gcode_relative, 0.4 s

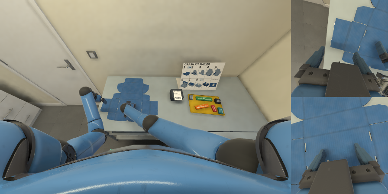R 556 153 29, 57 -4 -82, -7 -100 0, 94. L 518 410 141, 17 0 -99, 0 -100 0, 94. Base. Head 0 58. Camera 100 1 906, 53 0 -85, 0 -100 0

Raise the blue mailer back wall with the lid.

T1 G91 G1 X-1.0 Y-1.0 Z-6.8
T2 G91 G1 X0.1 Y-0.3 Z-0.2
